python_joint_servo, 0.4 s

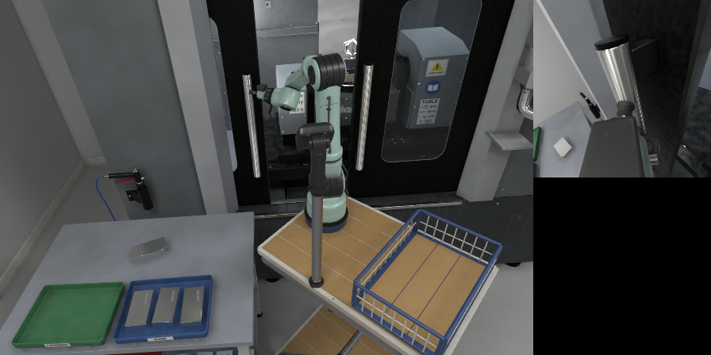R joints 43 -3 12 125 121 51 -133, 746 -152 561, 98 20 0, 20 -98 0, 40. Camera -375 842 1208, 58 -55 -60, -72 -69 -7
arm.servo_j([0.743, -0.054, 0.208, 2.189, 2.113, 0.895, -2.324])
arm.gripper.move(0.040)

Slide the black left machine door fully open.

arm.servo_j([0.725, -0.028, 0.228, 2.168, 2.144, 0.873, -2.350])
